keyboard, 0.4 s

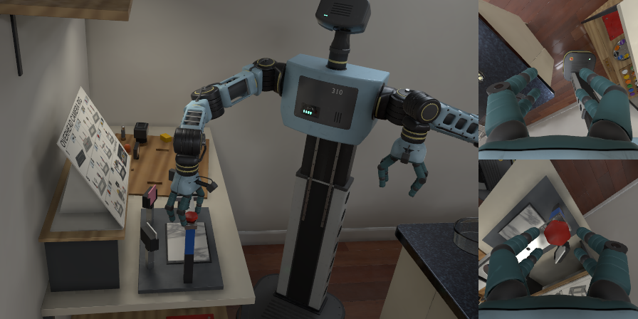R -85 724 1048, 0 100 0, -45 0 -89, 53, tips 19 -35 131, 19 34 131, -19 34 131, -19 -34 131. L 479 579 1046, 0 100 0, -89 0 46, 60, tips 19 38 131, 19 -38 131, -19 -37 131, -19 38 131. Base. Camera 978, 4 46 89, 100 -9 0

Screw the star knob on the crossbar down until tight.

R> w1 x16 thumb 0 7 0 index 0 -7 0 middle 0 -8 0 ring 0 8 0
